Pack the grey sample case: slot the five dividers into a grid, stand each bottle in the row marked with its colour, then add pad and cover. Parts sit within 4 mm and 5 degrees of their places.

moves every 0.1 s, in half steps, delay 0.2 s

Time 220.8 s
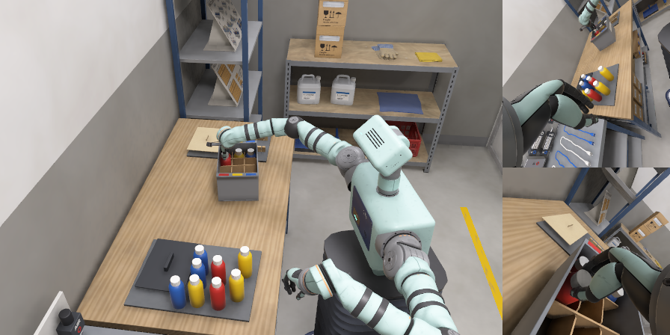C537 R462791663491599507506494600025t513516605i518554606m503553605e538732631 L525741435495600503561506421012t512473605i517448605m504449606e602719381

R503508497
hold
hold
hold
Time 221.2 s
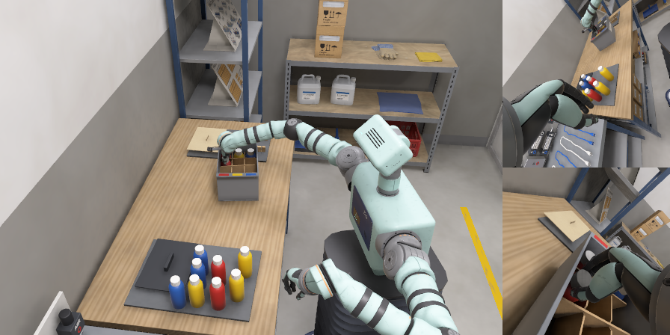C537 R462793663490599507506494600025t513516605i518554606m503553605e538733630 L525741435495600503561506421012t512473605i517448605m504449606e602719381

R502496499t500510498i499494498m500497499
Rt500501500i500499500m500499500
Rt500499500i500501500m500501500
Rt500499500i500502500m500502500
Rt500498500i500502500m500502500
Rt500498500i500503500m500503500
Rt500497500i500506500m500508500
Rt500501500
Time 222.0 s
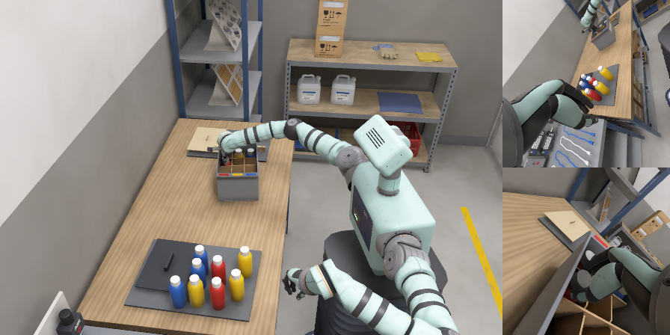C537 R462793663490599507506494600031t513513605i518557606m503556606e538733630 L526741435495600504561506421012t512473605i517448605m504449606e602719381

Rt500503500m500504500
Rt500504500
Rt500503500
Rt500503500
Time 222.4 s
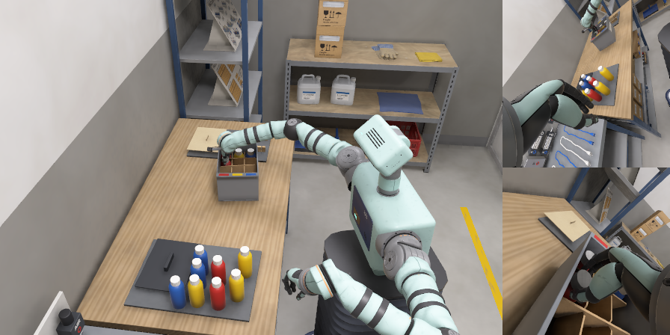C537 R462793662490599507506494600035t513514605i518562606m503562606e538733630 L526741435495600504561506421012t512473605i517448605m504449606e602719381

Rm500500499
hold
hold
R503478501t499502499
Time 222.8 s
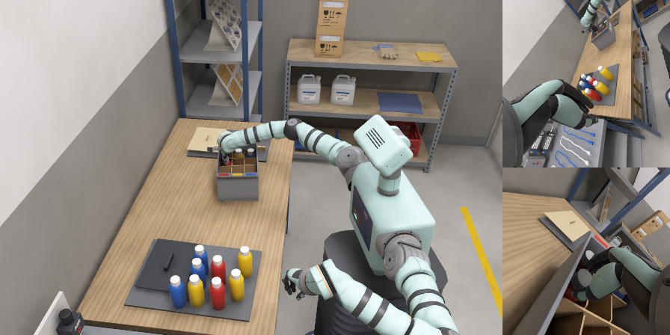C537 R462793662490599507506494600033t513516605i518562606m503562605e538733630 L526741434495600504561506421012t512473605i517448605m504449606e602719381

R503458501
R504438499
R505424496t500498500i500502500m500503501
R506422479500494500500t500494500i500505499m500506500
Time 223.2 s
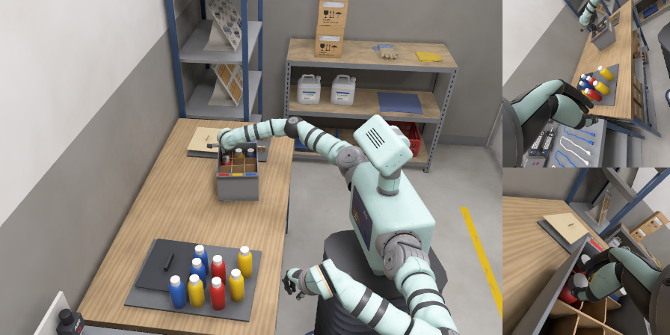C537 R462783663490599507506494600032t512518604i518562606m503562605e539729631 L525741435495600503561506421012t512473605i517448605m504449606e602719381

R508430458500486500500t500494500
R514456429501476497500i500503500
R519484404501468496500
R521496393499466496500
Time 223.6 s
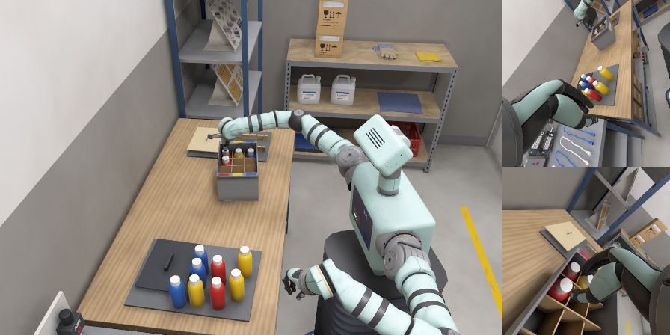C537 R463772654490599507496493600042t512512604i518567605m503568605e544722634 L526741435495600503561506421012t512473605i517448605m504449606e602719381

R521498391499464496500
R521498393499464496500
R521498391499464496500
R521498391499466496500e491490492
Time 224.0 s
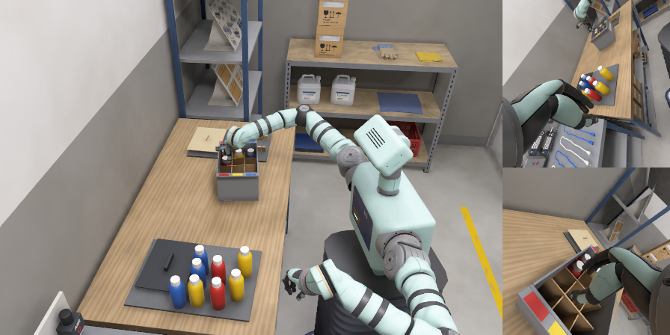C537 R468772627491599505466493594043t512512604i518567605m503568605e547720636 L526741434495600504561506421012t512473605i517448605m504449606e602719381

R521498393499464496500
R521500393499464496500
R521500391499464496500
R521498391499464496500
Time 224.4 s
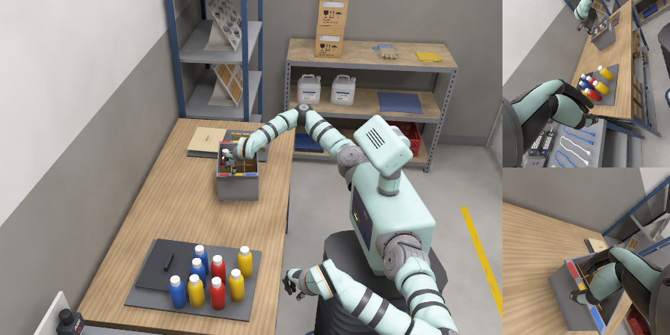C537 R472772604492600503443493582043t512512604i518567605m503568605e545719634 L526741434495600504561506421012t512473605i517448605m504449606e602719381

R521498391499464496500
R521498393499464496500
R521500393499464496500
R521498393499466496500
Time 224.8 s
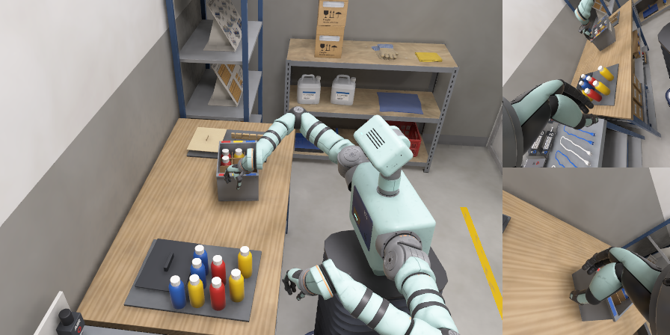C537 R476772583494600502425494566043t512512604i518567605m503568605e538720629 L526741434495600503561506421012t512473605i517448605m504449606e602719381

R521498393499466496500
R522498395499464496500
R522498395499464496500
R522498395499464498500
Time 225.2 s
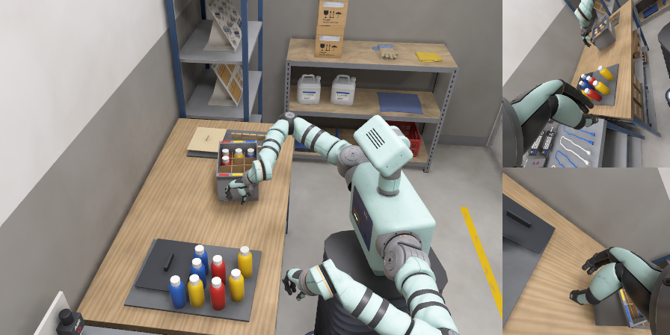C537 R481772557497600500409497540043t512512604i518567605m503568605e529721620 L526741434495600503561506421012t512473605i517448605m504449606e602719381

R520496395499464498500
R520496395499466496500
R521500397499466496500
R521518406499468498500
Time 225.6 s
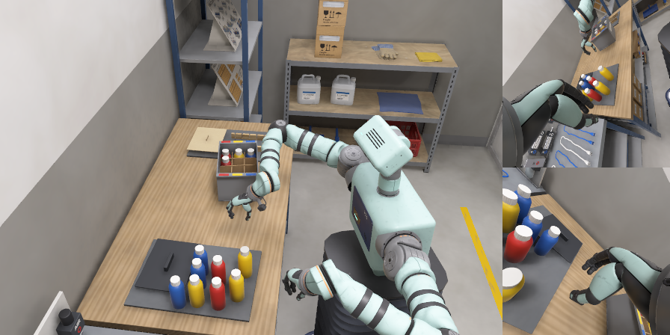C537 R485772533499600500401499515043t512512604i518567605m503568605e519723606 L526741434495600503561506421012t512473605i517448605m504449606e602719381

R517538419499472498500
R511546453497482499500
R505542484
R504524499498498501500
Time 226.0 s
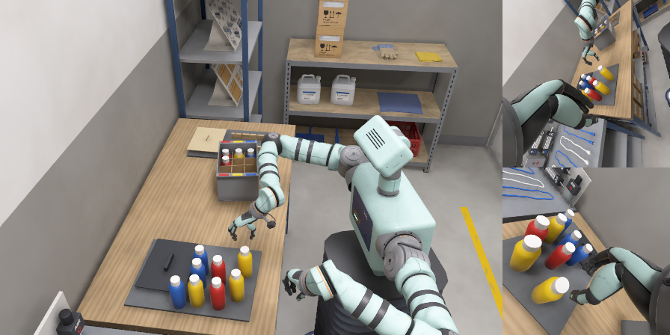C537 R487780518500600500400500498043t512512604i518567605m503568605e514730594 L526741434495600504561506421012t512473605i517448605m504449606e602719381

hold
hold
R501498502
R501500502
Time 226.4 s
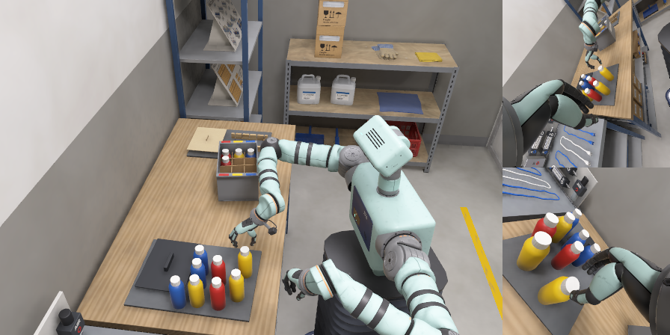C537 R488782518500600500400500497043t512512604i518567605m503568605e514732594 L526741434495600504561506421012t512473605i517448605m504449606e602719381

R501510504
R501522504
R501528504
R501530504
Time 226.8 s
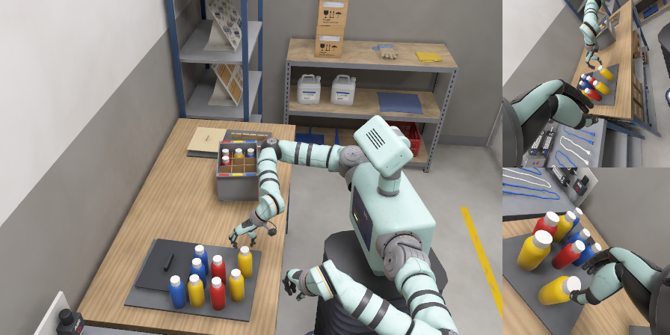C537 R487785518500600500400500497043t512512604i518567605m503568605e514734594 L526741434495600504561506421012t512473605i517448605m504449606e602719381

R501528504
R503524503
R503514501
hold
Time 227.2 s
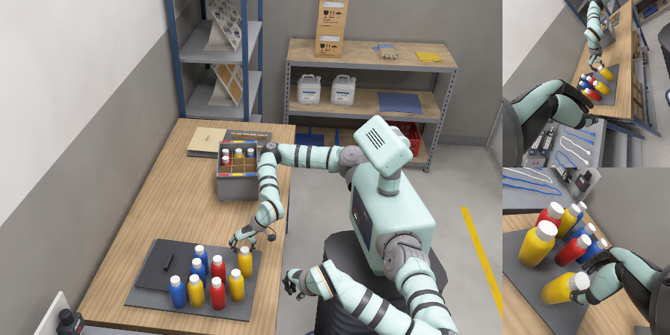C537 R487792518500600500400500497043t512512604i518567605m503568605e514739594 L526741434495600504561506421012t512473605i517448605m504449606e602719381

hold
Rt501504500i500497500m500497500
R501496504500502500500t501506500i500495500m500495500
Ri500495500
Rt500504500i500495499m500495500
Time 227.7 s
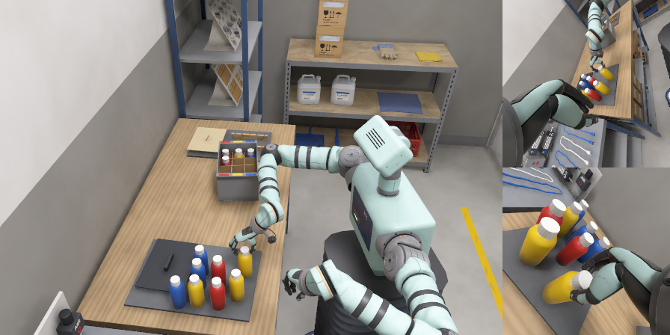C537 R487793518500600500400500498036t513515604i518564606m503565605e514739594 L526741434495600504561506421012t512473605i517448605m504449606e602719381

Rt500498500i500494500m500495500
R503498501
Ri500496500m500495500
Ri500495500m500496500
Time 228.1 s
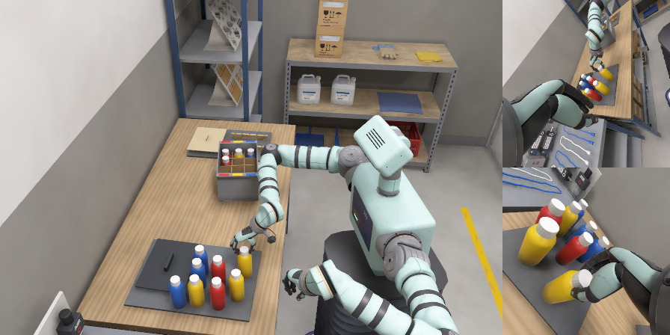C537 R487793518500600500400500498031t513515604i518558605m503560605e514739594 L526741434495600504561506421012t512473605i517448605m504449606e602719381

Ri500495500m500495500
Ri500497500m500495500
Ri500501499m500495500
Rm500498500
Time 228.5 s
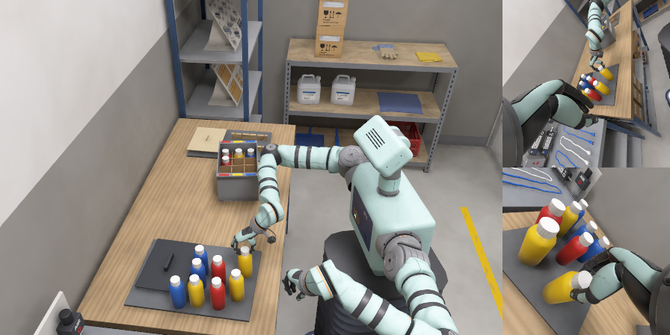C537 R487793518500600500400500498028t513513604i518554606m503554605e514739594 L526741434495600504561506421012t512473605i517448605m504449606e602719381

Rt500508499i500495499
Rt501514498i500490498m501498498
Rt500510499i500493499m501498499
Rt500511498i499493498m500496498
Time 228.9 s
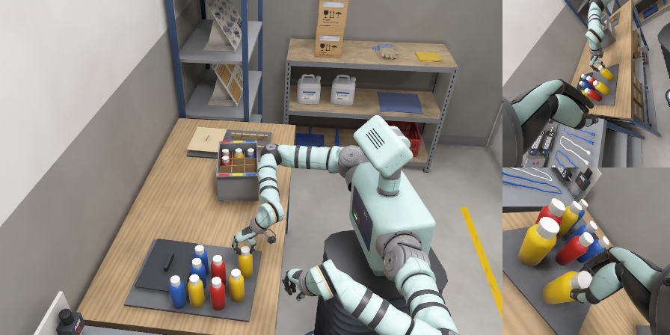C537 R487793518500600500400500498025t513515604i518553605m503554605e514739594 L526741434495600504561506421012t512473605i517448605m504449606e602719381

Ri499492498
hold
Rt501511499
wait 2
R501498504
R502498506
R502498506
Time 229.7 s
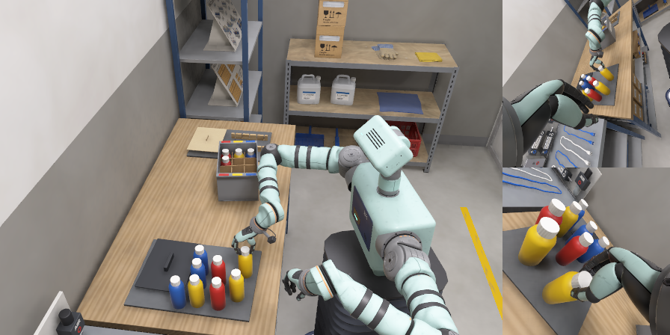C537 R487793518500600500400500498025t513515605i518553605m503554605e514739594 L526741434495600504561506421012t512473605i517448605m504449606e602719381

hold
hold
R501480504
R503458501
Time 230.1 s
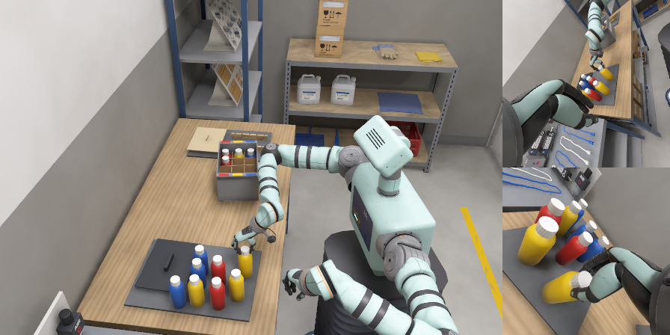C537 R487793519500600500400500498025t513515605i518553605m503554605e514739594 L526741434495600504561506421012t512473605i517448605m504449606e602719381

R503434501t501512498
R503414501t501514497i500490497m501496499
R503398503t501516496i500489496
R502390506i499489496m501495498
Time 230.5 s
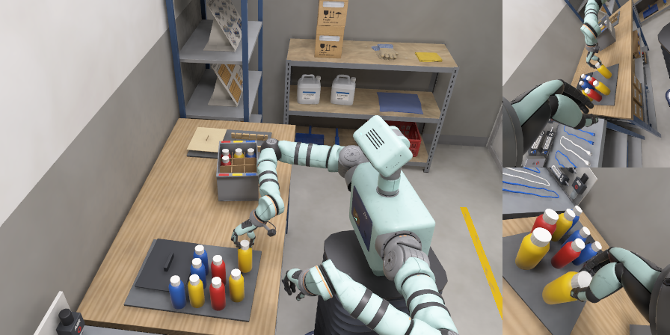C537 R487780519500600500400500498025t513516605i518553605m503554605e514730594 L525741434495600504561506421012t512473605i517448605m504449606e602719381

R501390518500502500500
R499398538501506502500t502516497
R498420568501512502500
R497446593501516504500e536474564
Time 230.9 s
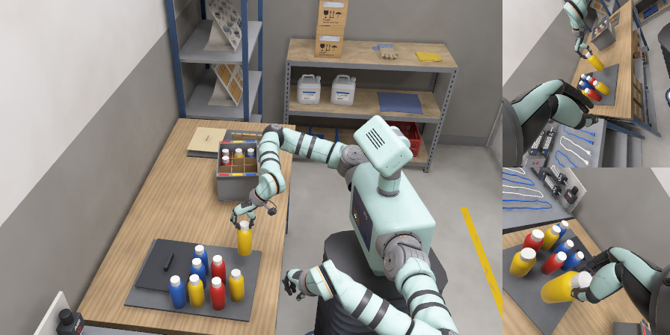C537 R487758523499600500400499500025t512516604i518553605m504554605e517715598 L526741434495600504561506421012t512473605i517448605m504449606e602719381

R495470606503518503500e541490573
R495488612503520503500e546500576
R495496612503520503500
R497498612503520503500
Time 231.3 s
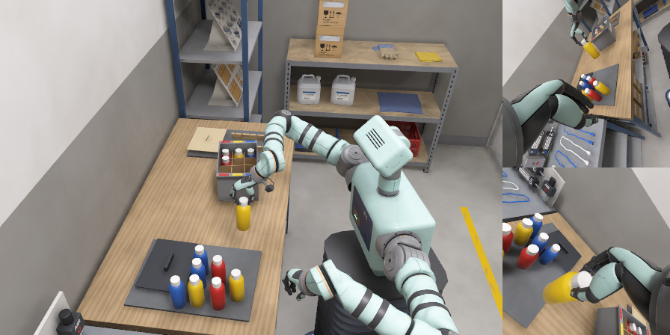C537 R486750547496600501401496515025t513516604i518553605m504553605e527712614 L525741434495600504561506421012t512473605i517448605m504449606e602719381

R497498612504520505500
R495498612504520505500
R495498612503520503500
R496496610503520503500
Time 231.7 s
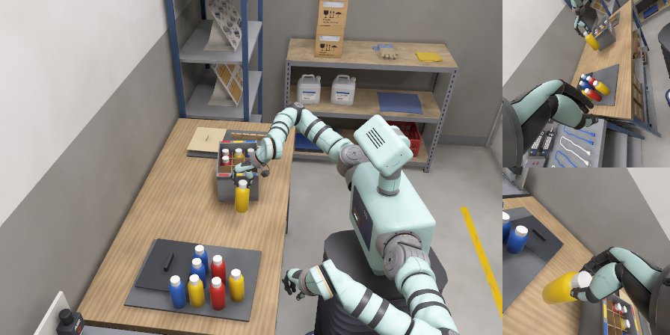C537 R484751568493600503404493527025t513516604i518553605m504553605e541712629 L526741434495600504561506421012t512473605i517448605m504449606e602719381

R496496610504520505500
R496496608504520505500
R496496608504520505500
R496496610504520505500
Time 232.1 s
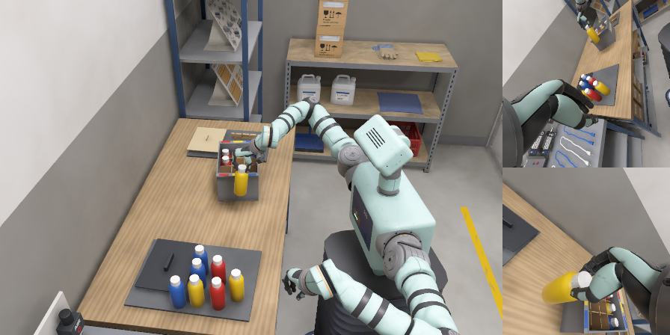C537 R483751593491599506409489541025t513516604i518553605m504553605e556712638 L526741434495600504561506421012t512473605i517448605m504449606e602719381

R498496609503520503500
R496494610501520504500
R496494608502520506500
R497496606504520505500
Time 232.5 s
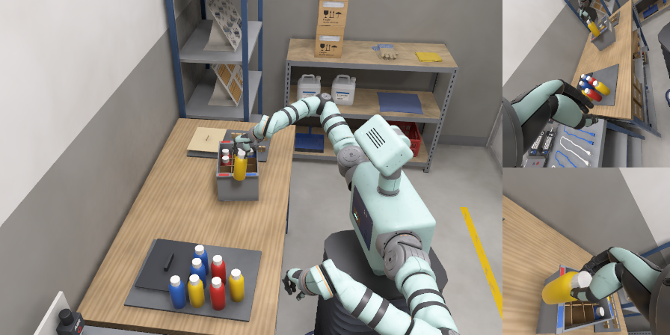C537 R482751617489599509417486554025t513516604i518553605m504553605e569710642 L526741434495600504561506421012t512473605i517448605m504449606e602719381

R498496607504520505500
R496496608504520505500
R495496606504520505500
R497496599504518505500
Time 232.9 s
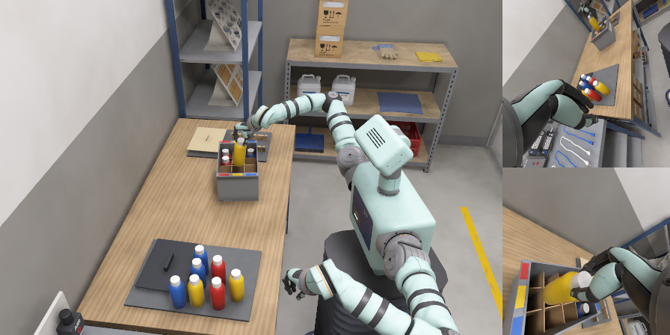C537 R480751644488598513428482567025t513516604i518553605m504553605e575708643 L526741435495600504561506421012t512473605i517448605m504449606e602719381

R499496578504514505500
R499494552501510504500m500496499
R499496525501506502500
R502496506
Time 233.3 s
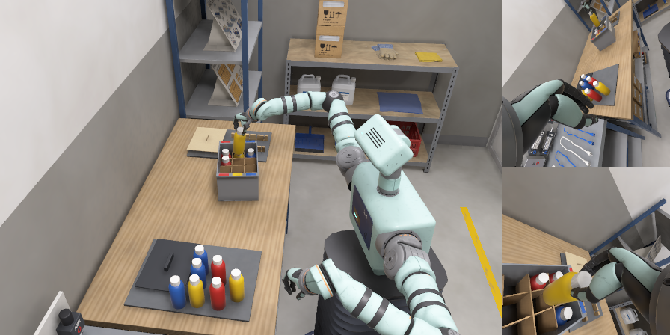C537 R479751659487598515434480573025t513516604i518553605m504554605e576708643 L526741435495600503561506421012t512473605i517448605m504449606e602719381

hold
hold
hold
hold
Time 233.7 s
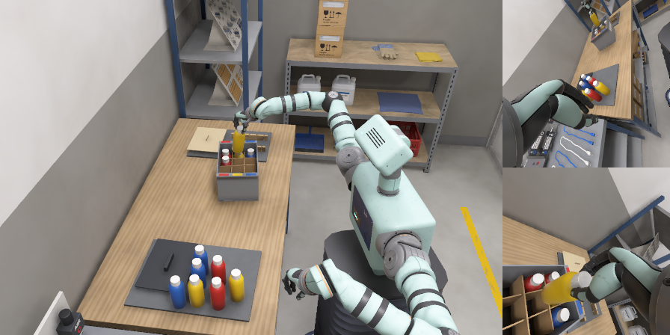C537 R479751660487598515435480573025t513516604i518553605m503554605e575708643 L526741435495600503561506421012t512473605i517448605m504449606e602719381

R503494497
R503494495
hold
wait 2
R499504498502500499500
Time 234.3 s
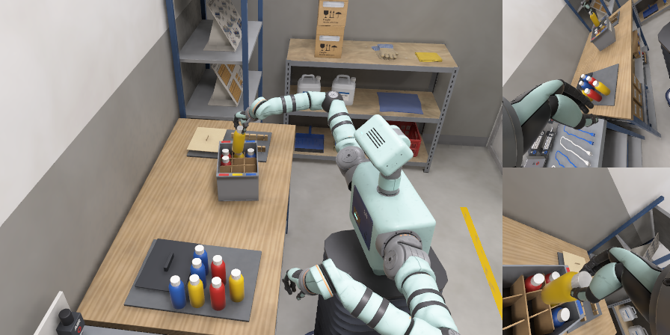C537 R479751659487598515435480573025t513516604i518553605m503554605e575708643 L526741435495600503561506421012t512473605i517448605m504449606e602719381

R497516497504500499500
R499528496
R501534497
R502534499
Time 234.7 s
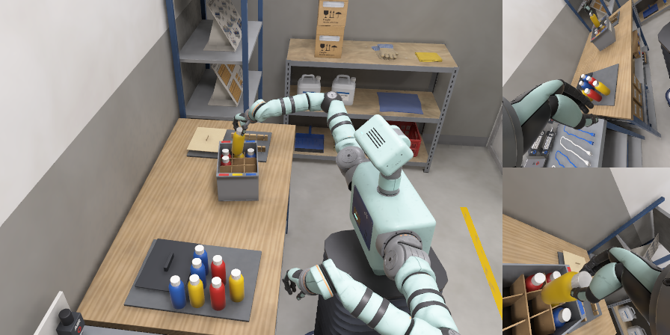C537 R478756659487598517435479573025t513516604i518553605m503554605e574709643 L526741435495600503561506421012t512473605i517448605m504449606e602719381

R502532499
R504528499
R504522499
R503516497
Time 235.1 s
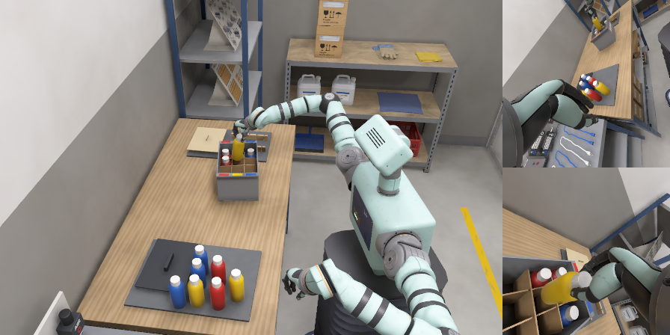C537 R478764659487598517435479573025t513516604i518553605m503554605e573711643 L526741435495600503561506421012t512473605i517448605m504449606e602719381

R505510494
R512502490
R519498486
R515502489
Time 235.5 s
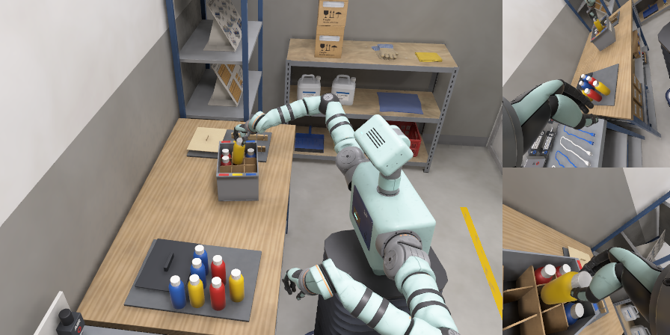C537 R479766658487598517435479573025t513516604i518553605m503554605e573711643 L525741435495600503561506421012t512473605i517448605m504449606e602719381

R505506496499500498500
R492518509491500492500
R481530520485500486500
R477542526483500484500
